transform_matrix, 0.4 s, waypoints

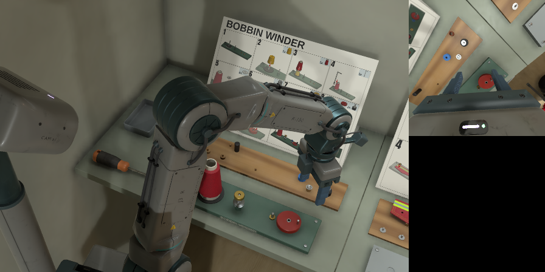R 382 -260 95, 0 0 -100, -80 -60 0, 68. Base. Camera -419 -249 1046, 66 21 -72, 31 -95 1
matrix: 0.598 -0.802 -0.001 0.382 -0.802 -0.598 -0.001 -0.260 0.000 0.002 -1.000 0.095; gripper: 0.068
base: 0.000 0.000 0.000

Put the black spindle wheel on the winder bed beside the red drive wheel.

matrix: 0.952 -0.305 -0.002 0.418 -0.305 -0.952 -0.001 -0.280 -0.002 0.002 -1.000 0.093
